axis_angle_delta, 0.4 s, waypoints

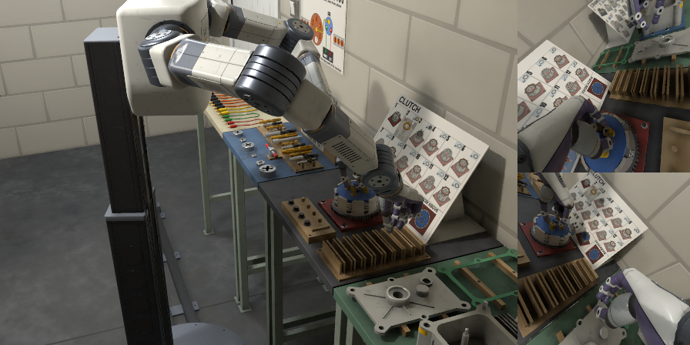R 567 -297 1021, 0 0 -100, 71 70 1, 10, tips 15 34 124, 23 59 125, 6 59 126, -10 40 66, -21 39 59. L 517 -6 967, -5 -8 -100, -91 42 1, 10, tips 16 -29 125, 16 -64 125, 7 -44 68, -10 -41 60, -21 -40 54. Base. Camera 291 -1412 1746, -2 89 -46, 100 1 -2

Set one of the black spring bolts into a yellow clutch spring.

right position: 0.0 0.0 0.0; thumb: 0.0 0.0 0.0; ring: 0.0 0.0 0.0; little: 0.1 0.0 -0.1
left position: -6.0 1.9 2.0; rotation: 0.13 -0.01 0.99 15.9; gripper: 1.2; thumb: -0.1 0.1 0.0; index: 0.0 -0.1 0.0; middle: -0.1 -0.1 0.3; ring: 0.0 0.0 0.4; little: 0.1 0.1 0.3
